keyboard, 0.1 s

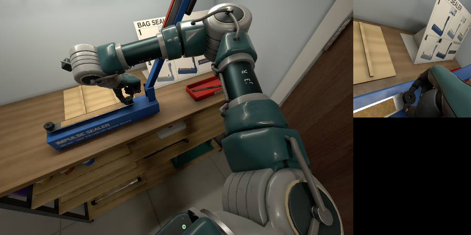R -183 373 408, 0 100 0, 33 1 94, 11, tips 14 29 124, 16 67 125, 7 43 66, -9 41 59, -21 40 53. Base. Camera 471, 0 77 64, 100 0 0

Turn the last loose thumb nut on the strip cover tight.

> q11 z2 thumb 0 -1 0 index 0 2 0
